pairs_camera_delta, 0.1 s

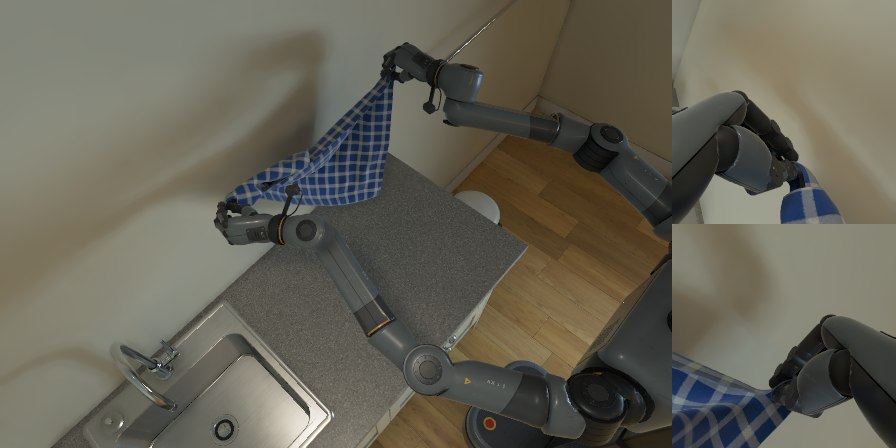R 130 -386 1190, -45 0 90, -61 -74 -30, 0, tips 14 39 124, 24 50 125, 6 51 126, -13 48 121. L -244 -36 1034, -56 -44 70, 82 -42 39, 0, tips 15 -39 123, 24 -52 125, 6 -51 126, -13 -47 121. Camera 2276, -11 -50 -86

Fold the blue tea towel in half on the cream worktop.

R: position x=+0 y=+0 z=+0 rotation rx=+0.1 ry=+0.0 rz=+0.1 thumb thumb_x=+7 thumb_y=+35 thumb_z=-17 index index_x=-2 index_y=-21 index_z=-11 middle middle_x=+0 middle_y=-13 middle_z=-7 ring ring_x=+0 ring_y=+0 ring_z=+0 | L: position x=+0 y=+0 z=-1 rotation rx=+0.1 ry=+0.0 rz=-0.1 grip=+1 thumb thumb_x=+6 thumb_y=-33 thumb_z=-17 index index_x=-2 index_y=+20 index_z=-10 middle middle_x=+0 middle_y=+13 middle_z=-7 ring ring_x=+0 ring_y=-1 ring_z=+0
